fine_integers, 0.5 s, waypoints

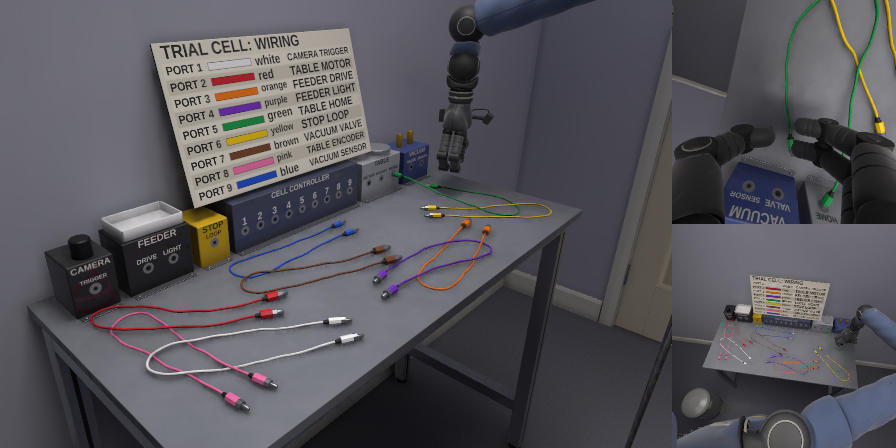R 521 -814 59, 0 0 -100, 10 99 0, 19, tips 0 -22 159, 15 20 160, -15 20 160. Camera 329 552 505, 33 -85 -41, -93 -36 0
52132,-81355,5925,-1598,-31369,23,1932,0,-2169,15872,1517,2039,15994,-1517,1988,15982

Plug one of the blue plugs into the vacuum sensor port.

50229,-80800,2125,761,-31389,122,1122,0,-1677,15708,1517,1578,15858,-1517,1573,15842
